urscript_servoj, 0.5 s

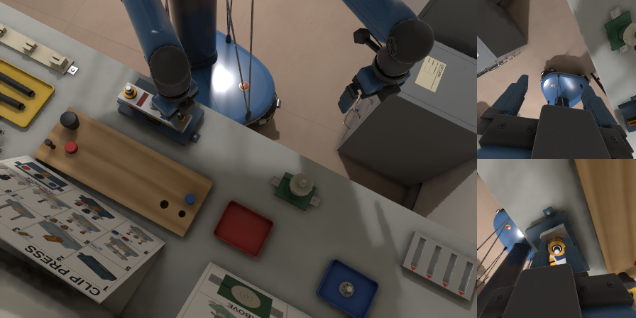R joints -1 -4 105 0 -101 -25, 408 -210 109, 0 0 -100, 44 -90 0, 29. L joints -4 21 90 0 -111 4, 553 186 203, 0 0 -100, 0 -100 0, 94. Torso joints 830. Base. Camera 812 -277 1011, -26 17 -95, 36 93 7
servoj([-0.0164, -0.0770, 1.8337, 0.0017, -1.7564, -0.4387]) # right
rq_move(178) # right
servoj([-0.0615, 0.3653, 1.5686, -0.0001, -1.9340, 0.0614]) # left
rq_move(0) # left
set_torso([0.830])
set_base([0.000, 0.000, 0.0000])

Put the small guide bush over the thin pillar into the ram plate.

servoj([-0.0168, -0.0798, 1.7949, 0.0018, -1.7137, -0.4383]) # right
rq_move(200) # right
set_base([0.000, 0.000, 0.0002])
